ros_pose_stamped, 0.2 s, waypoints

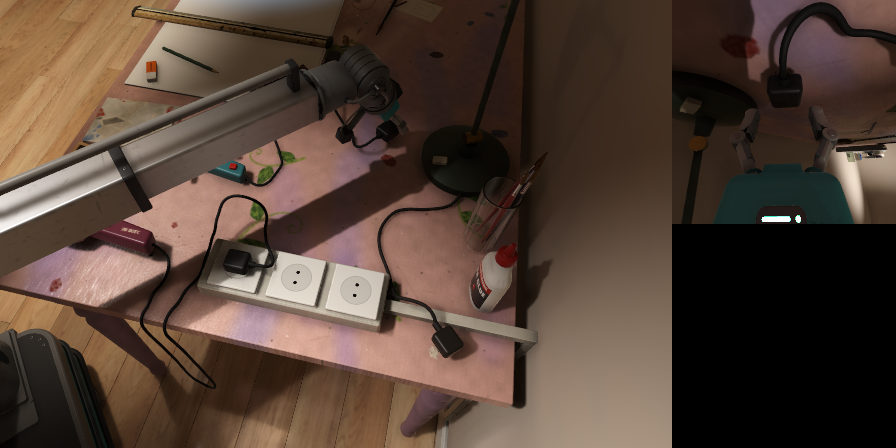R 15 1110 57, -7 46 -88, -99 -17 -1, 54. Camera 537 642 761, -45 29 -85, 53 85 1
pose: {position: {x: 0.0149, y: 1.1103, z: 0.0570}, orientation: {x: -0.741, y: 0.626, z: 0.183, w: 0.159}}
gripper: {position: 0.0541}

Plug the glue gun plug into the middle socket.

pose: {position: {x: 0.0148, y: 1.1099, z: 0.0320}, orientation: {x: -0.740, y: 0.625, z: 0.187, w: 0.163}}
